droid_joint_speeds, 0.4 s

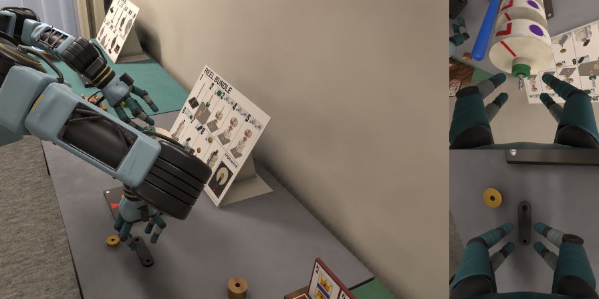R joints 54 58 -103 122 47 -66 89, 291 -199 55, 0 0 -100, 97 -23 0, 32, tips 19 -24 131, 19 24 131, -19 24 131, -19 -24 131. L joints 66 36 -87 126 34 -64 -36, 431 -31 263, 50 -46 -73, 68 74 0, 56, tips 18 36 131, 19 -36 131, -19 -35 131, -19 35 131. Torso joints 882. Base. Camera -70 -842 768, 59 61 -53, 74 -67 5

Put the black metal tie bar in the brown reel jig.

[-0.01, -0.01, 0.00, -0.01, 0.00, 0.01, 0.00, 0.72, 0.000, 0.000, 0.000, 0.000, 0.000, 0.000, 0.000, 0.000, 0.000, 0.000, 0.000, 0.000, 0.16, 0.54, 0.06, 0.32, 0.45, 0.28, -0.44, 0.50, 0.000, 0.000, 0.000, 0.000, 0.000, 0.000, 0.000, 0.000, 0.000, 0.000, 0.000, 0.000, 0.004, 0.000, 0.000, 0.000]
